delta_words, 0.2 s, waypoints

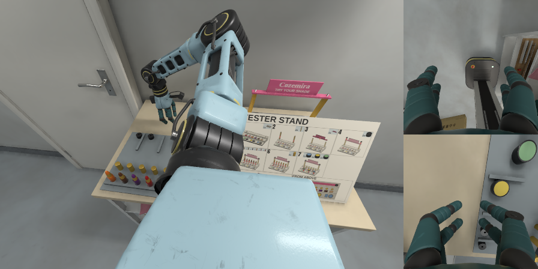R -145 504 551, 13 99 -1, -1 -1 -100, 30, tips 19 -23 131, 19 24 131, -19 23 131, -19 -23 131. L -346 539 -189, 0 100 0, 12 0 99, 112, tips 19 66 131, 19 -66 131, -19 -66 131, -19 66 131. Base. Head -83 48. Camera 601, 0 75 66, 100 0 0

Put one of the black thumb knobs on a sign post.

R left 59 down 16 near 29 ccw 6 tipleft 5 close 1i500500500m500500500r500500500 L right 0 B500500500 E501500
